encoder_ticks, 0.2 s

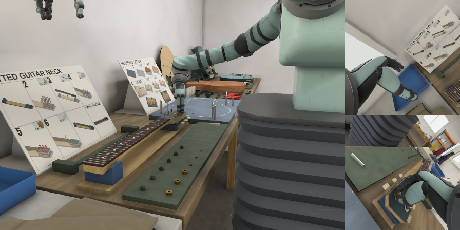R joints 39 57 -47 62 139 -95 -75, 440 -365 58, 0 -1 -100, -20 98 -1, 7, tips 12 28 104, 20 48 105, 5 48 104. L joints 77 75 -53 110 101 -95 82, 502 253 390, 0 0 -100, -100 0 0, 70, tips 12 2 105, 18 -80 105, 3 -81 105. Torso joints 386. Base. Camera 77 774 329, 32 -92 -24, -94 -33 0
2496,2699,1511,2751,3625,965,1196,7,12,28,104,20,48,105,5,48,104,2922,2906,1441,3302,3201,969,2981,70,12,2,105,18,-80,105,3,-81,105,386,0,0,2048

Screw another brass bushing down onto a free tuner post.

2405,2774,1544,2894,3541,1233,1356,0,15,41,100,19,42,103,4,44,103,2923,2905,1441,3301,3201,969,2980,70,12,2,105,17,-80,105,3,-81,105,385,0,0,2048
